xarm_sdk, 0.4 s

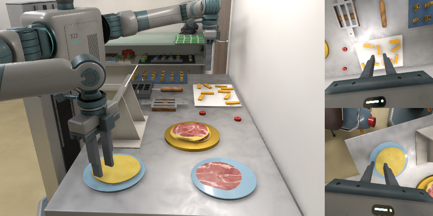R 497 -384 51, 0 4 -100, 0 100 4, 36. L 534 330 143, 0 0 -100, -38 92 0, 31. Camera 913 -831 478, -43 81 -41, 89 46 -2
right.set_servo_cartesian([496.7, -383.9, 51.1, 177.6, 0.1, -179.9])
right.set_gripper_position(238)
left.set_servo_cartesian([533.9, 329.9, 142.8, -179.8, 0.2, -157.5])
left.set_gripper_position(208)

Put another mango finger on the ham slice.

right.set_servo_cartesian([496.6, -384.0, 51.1, 177.6, 0.1, -179.9])
left.set_servo_cartesian([534.0, 329.3, 113.1, -179.8, 0.2, -157.5])
